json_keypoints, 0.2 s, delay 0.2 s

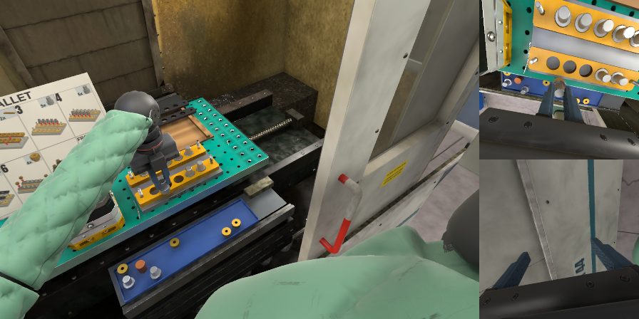R 240 -275 724, 81 8 -58, -57 -10 -81, 110. L 659 330 1037, -1 0 -100, 8 -100 0, 16. Base. Camera 135 370 1568, 64 -32 -70, -49 -87 -4
{"right": {"points": [143.0, -284.5, 794.0, 277.5, -268.5, 777.4, 203.1, -281.2, 671.6]}, "left": {"points": [659.9, 330.0, 1156.9, 660.6, 311.4, 1037.0, 657.6, 347.7, 1036.9]}, "base": [0.0, 0.0, 0.000]}

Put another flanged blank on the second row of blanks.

{"right": {"points": [142.6, -285.1, 793.8, 277.1, -269.0, 777.3, 202.7, -281.5, 671.4]}, "left": {"points": [694.5, 283.1, 1145.2, 695.5, 273.0, 1025.2, 693.8, 293.4, 1025.2]}}
